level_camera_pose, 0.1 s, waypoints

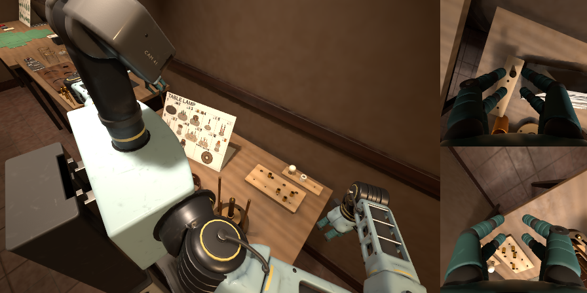R 379 666 257, 0 100 0, -94 0 -33, 28, tips 18 -22 131, 19 22 131, -19 22 131, -19 -22 131. L -327 604 992, 10 95 29, 93 0 -36, 23, tips 19 19 131, 19 -20 131, -19 -19 131, -19 19 131. Base. Camera 857, 2 72 69, 100 -2 0
R595667314500600500406500467028t500500500i500500500m500500500r500500500 L418651498510595529593500464023t500500500i500500500m500500500r500500500 B500500500

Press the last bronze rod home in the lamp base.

R595667314500600500406500466027t500501500m500499499r500501499 L418653498510595529594500465023m500501500r500499500 B501500500
